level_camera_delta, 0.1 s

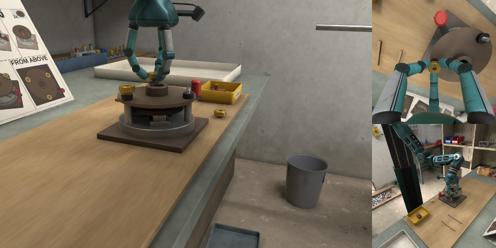R -65 118 653, 0 100 0, -35 0 -94, 22, tips 0 -18 153, 17 10 152, -17 10 152. Base. Camera 237, 1 34 94, 100 -2 0

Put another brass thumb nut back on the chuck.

R500496500500507500485t500512495i486492493m513492493 B500500500
